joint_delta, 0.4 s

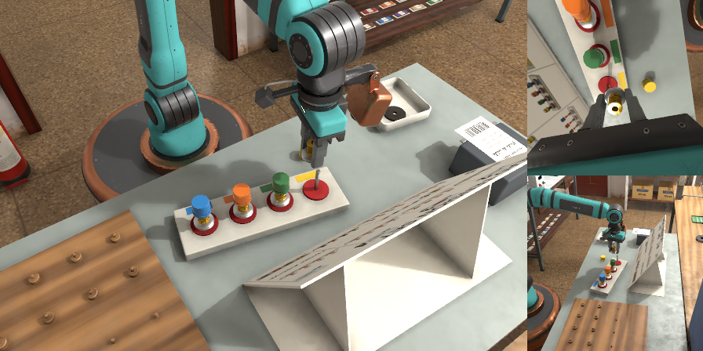R joints 20 3 98 0 80 -74, 644 -213 110, -1 0 -100, -80 59 1, 34. Camera 866 -693 664, -36 54 -76, 83 55 -1

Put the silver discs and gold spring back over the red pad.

R500519491500486500466
